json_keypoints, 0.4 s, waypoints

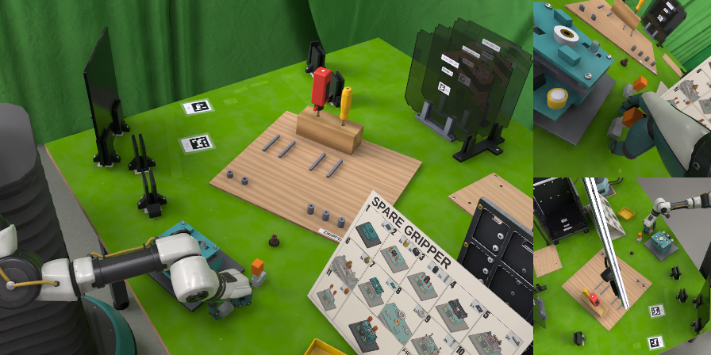R 464 -422 25, 0 0 -100, 91 42 0, 52, tips 15 14 124, 24 80 125, 6 80 125, -10 40 67, -21 39 60. Base. Camera 205 -1165 1088, 32 69 -66, 92 -39 3
{"arm": {"points": [464.2, -421.9, 144.9, 431.4, -436.5, 24.9, 496.6, -406.6, 24.9], "thumb": [15.1, 13.6, 124.4], "index": [23.7, 80.5, 125.3], "middle": [6.1, 80.0, 125.0], "ring": [-9.8, 40.0, 66.5], "little": [-20.9, 39.2, 59.9]}, "base": [0.0, 0.0, 0.000]}

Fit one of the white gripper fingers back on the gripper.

{"arm": {"points": [462.2, -420.4, 144.5, 432.3, -433.8, 24.5, 492.1, -406.5, 24.5], "thumb": [15.2, 20.5, 123.9], "index": [23.7, 77.5, 125.3], "middle": [6.1, 77.0, 125.0], "ring": [-10.3, 40.0, 66.1], "little": [-20.7, 39.2, 59.0]}}
